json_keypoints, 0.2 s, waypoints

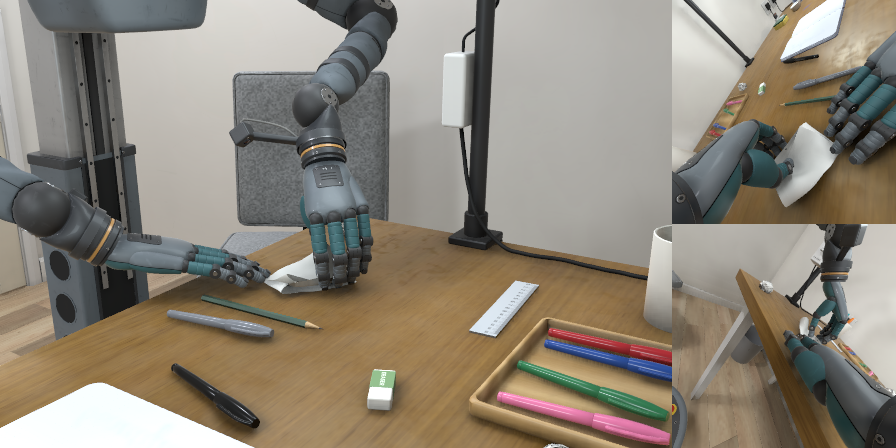R 240 -115 702, 19 22 -96, 63 72 29, 29, tips 55 104 74, 27 143 97, 4 152 104, -18 145 97, -40 123 85. L 380 -12 754, 5 0 -100, -69 72 -3, 14, tips 19 -46 122, 21 -76 125, 4 -75 125, -12 -76 122, -28 -78 110. Camera 869 -703 1085, -54 79 -30, 83 56 -2
{"right": {"points": [216.9, -141.0, 816.9, 224.9, -132.7, 695.0, 255.5, -97.4, 709.2], "thumb": [55.3, 103.8, 74.1], "index": [26.7, 143.4, 97.1], "middle": [4.1, 151.9, 103.6], "ring": [-17.7, 144.9, 96.9], "little": [-39.6, 122.5, 84.7]}, "left": {"points": [374.0, -11.9, 873.4, 367.7, 0.7, 753.0, 391.5, -24.1, 754.1], "thumb": [19.2, -46.1, 121.7], "index": [21.1, -75.6, 124.9], "middle": [3.8, -75.2, 125.1], "ring": [-12.3, -75.6, 121.8], "little": [-28.0, -77.9, 109.6]}}

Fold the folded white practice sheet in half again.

{"right": {"points": [215.8, -142.4, 810.8, 225.6, -130.9, 690.6, 246.8, -106.3, 699.4], "thumb": [56.0, 104.3, 74.2], "index": [26.8, 143.3, 97.2], "middle": [5.2, 135.7, 117.7], "ring": [-17.8, 144.9, 96.9]}, "left": {"points": [375.3, -12.1, 870.8, 368.2, 1.5, 750.6, 391.6, -22.6, 751.2], "thumb": [18.6, -47.5, 121.7], "index": [21.7, -77.1, 125.5], "middle": [3.6, -74.8, 124.8], "ring": [-12.4, -75.5, 121.7], "little": [-28.0, -77.4, 109.5]}}
